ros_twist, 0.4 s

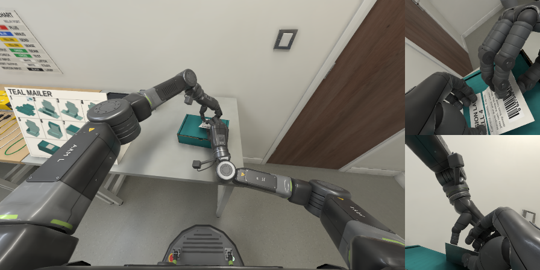R 525 -21 959, 87 29 -40, 45 -15 88, 13, tips 14 31 124, 21 59 125, 4 59 124, -13 59 121, -27 59 109. L 597 -32 932, 0 0 -100, 0 100 0, 40, tips 15 -20 124, 21 -75 126, 4 -74 125, -13 -75 122, -27 -77 110. Base. Camera 93 0 1383, 67 1 -75, 1 -100 0

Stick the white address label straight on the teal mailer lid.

right_twist: {linear: {x: -0.035, y: 0.008, z: 0.001}, angular: {x: 0.00, y: 0.00, z: 0.00}}
right_gripper: {position: 0.024}
right_thumb: {thumb_x: 0.000, thumb_y: -0.005, thumb_z: 0.000}
right_index: {index_x: 0.000, index_y: 0.000, index_z: 0.000}
right_middle: {middle_x: 0.000, middle_y: 0.002, middle_z: 0.001}
right_ring: {ring_x: 0.000, ring_y: 0.004, ring_z: 0.002}
right_little: {little_x: 0.001, little_y: 0.008, little_z: 0.000}
left_twist: {linear: {x: 0.000, y: 0.000, z: 0.000}, angular: {x: 0.00, y: 0.00, z: 0.00}}
left_gripper: {position: 0.041}
left_thumb: {thumb_x: -0.003, thumb_y: 0.000, thumb_z: 0.000}
left_index: {index_x: 0.000, index_y: 0.000, index_z: 0.000}
left_middle: {middle_x: 0.000, middle_y: 0.000, middle_z: 0.000}
left_ring: {ring_x: 0.000, ring_y: 0.000, ring_z: 0.000}
left_little: {little_x: 0.000, little_y: 0.000, little_z: 0.000}
cmd_vel: {linear: {x: 0.000, y: 0.000}, angular: {z: 0.000}}
